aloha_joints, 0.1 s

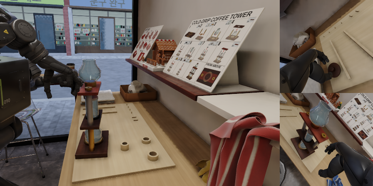R joints 141 57 -102 129 103 -66 40, 362 -135 1096, 0 0 -100, 82 57 0, 65, tips 15 7 125, 23 87 126, 7 87 125, -10 40 66, -21 39 59. L joints 132 134 -115 115 66 -65 3, 251 594 839, 0 0 -100, -94 -33 0, 36, tips 15 -21 124, 23 -72 125, 6 -72 125, -10 -40 66, -22 -39 60. Torso joints 237. Base. Camera 642 -770 1281, 0 96 -27, 100 1 2
[2.304, 2.344, -2.013, 2.000, 1.156, -1.140, 0.059, 0.37, 0.015, -0.021, 0.124, 0.023, -0.072, 0.125, 0.006, -0.072, 0.125, -0.010, -0.040, 0.066, -0.022, -0.039, 0.060, 2.465, 0.998, -1.783, 2.259, 1.795, -1.150, 0.704, 0.68, 0.015, 0.007, 0.125, 0.023, 0.087, 0.126, 0.007, 0.087, 0.125, -0.010, 0.040, 0.066, -0.021, 0.039, 0.059, 0.237, 0.000, 0.000, 0.000]

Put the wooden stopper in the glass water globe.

[2.305, 2.346, -2.020, 2.000, 1.148, -1.135, 0.070, 0.37, 0.015, -0.021, 0.125, 0.023, -0.072, 0.126, 0.006, -0.072, 0.125, -0.010, -0.040, 0.067, -0.021, -0.039, 0.060, 2.465, 0.998, -1.783, 2.259, 1.795, -1.150, 0.705, 0.68, 0.015, 0.007, 0.125, 0.023, 0.087, 0.126, 0.007, 0.087, 0.125, -0.010, 0.040, 0.066, -0.021, 0.039, 0.060, 0.237, 0.000, 0.000, 0.000]
